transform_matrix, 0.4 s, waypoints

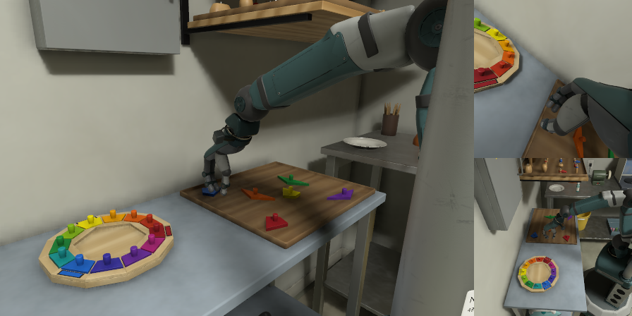R 487 255 84, -8 -2 -100, 89 45 -8, 24, tips 15 27 124, 24 66 125, 6 66 125. Base. Camera -216 356 367, 94 -20 -28, -20 -98 1
matrix: -0.454 0.887 -0.081 0.487 0.891 0.454 -0.017 0.255 0.021 -0.080 -0.997 0.084; gripper: 0.024; thumb: 0.015 0.027 0.124; index: 0.024 0.066 0.125; middle: 0.006 0.066 0.125
base: 0.000 0.000 0.000

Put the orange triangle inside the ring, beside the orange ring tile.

matrix: -0.082 0.986 -0.147 0.589 0.994 0.090 0.053 0.130 0.065 -0.142 -0.988 0.075; thumb: 0.015 0.027 0.125
